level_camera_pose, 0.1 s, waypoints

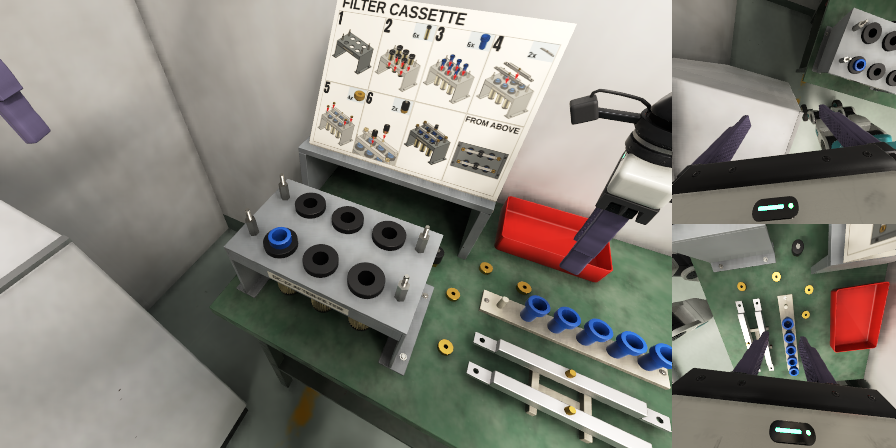R 356 362 261, 6 100 -6, 68 0 73, 56. L -370 165 272, 0 100 0, 100 0 -5, 128. Base. Head 3 49. Camera 593, 0 76 65, 100 0 0
R589590315506600494568500573056 L407541318500600500600500495128 B500500500 E500500

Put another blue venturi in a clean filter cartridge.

R596608313502600498568500574056 E501500
